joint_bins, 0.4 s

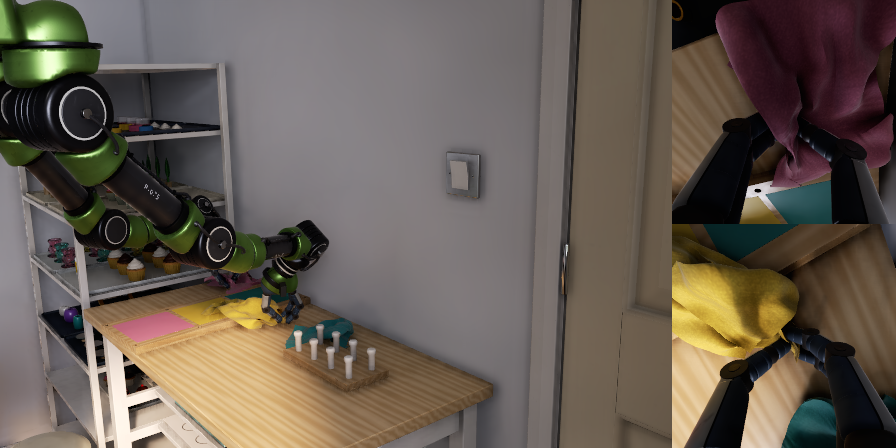R joints -18 40 44 38 -105 34, 631 60 799, 15 32 -94, 94 -35 3, 0, tips 0 -1 144, 12 10 148, -12 20 144. L joints 23 31 62 -149 66 -52, 673 421 798, 0 -1 -100, 92 -38 0, 0, tips 0 13 143, 12 2 144, -12 2 145. Torso joints 600. Base. Camera -204 -1303 1383, 59 78 -21, 80 -60 -3

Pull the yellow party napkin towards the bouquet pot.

129 126 131 128 126 128 0 128 128 128 128 128 128 128 128 128 128 128 128 128 128 128 0 128 128 128 128 128 128 128 128 128 128 128 128 128
